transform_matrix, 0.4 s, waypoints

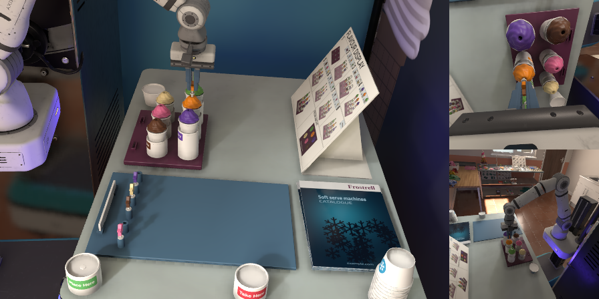R 570 -32 187, 2 18 -98, -99 13 0, 7. Camera 496 -1275 853, 11 81 -57, 99 -10 6
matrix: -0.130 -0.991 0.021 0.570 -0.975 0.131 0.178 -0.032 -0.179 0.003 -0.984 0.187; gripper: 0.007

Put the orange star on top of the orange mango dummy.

matrix: -0.130 -0.991 0.021 0.570 -0.975 0.131 0.178 -0.032 -0.179 0.002 -0.984 0.177; gripper: 0.000
